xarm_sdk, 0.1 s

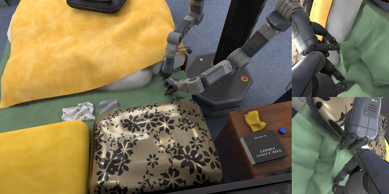R 412 -202 60, 21 -22 -95, 86 50 8, 0, tips 14 30 124, 18 43 123, 6 45 63, -10 43 56, -22 42 51. L 483 -132 64, 38 -32 -87, 59 81 -4, 0, tips 13 -40 125, 16 -55 126, 6 -45 63, -10 -42 57, -21 -42 52. Camera 955 196 1013, -33 -38 -86, -60 79 -12
right.set_servo_cartesian([412.2, -202.2, 60.4, 175.3, 17.2, 118.5])
right.set_gripper_position(0)
right.move_thumb(14.0, 29.8, 124.2)
right.move_index(18.5, 43.2, 122.9)
right.move_middle(6.3, 45.0, 62.9)
right.move_ring(-10.0, 42.9, 55.9)
right.move_little(-21.9, 41.6, 50.7)
left.set_servo_cartesian([482.7, -131.5, 63.7, -177.2, 29.9, 145.3])
left.set_gripper_position(0)
left.move_thumb(12.9, -39.7, 124.8)
left.move_index(16.1, -54.7, 126.4)
left.move_middle(6.2, -44.7, 63.0)
left.move_ring(-9.9, -42.5, 56.7)
left.move_little(-21.5, -41.9, 51.5)

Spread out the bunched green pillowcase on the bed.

right.set_servo_cartesian([394.9, -186.6, 70.9, 172.5, 25.7, 117.5])
right.move_thumb(16.9, 47.6, 119.1)
right.move_index(20.2, 30.2, 116.5)
right.move_middle(6.3, 45.1, 62.9)
right.move_ring(-10.2, 43.2, 55.8)
right.move_little(-21.4, 41.3, 50.9)
left.set_servo_cartesian([467.6, -114.4, 75.2, -175.7, 36.4, 145.6])
left.move_thumb(15.9, -54.7, 119.8)
left.move_index(19.1, -37.7, 120.4)
left.move_middle(6.2, -43.9, 63.7)
left.move_ring(-9.9, -43.5, 55.7)
left.move_little(-21.5, -41.6, 50.8)
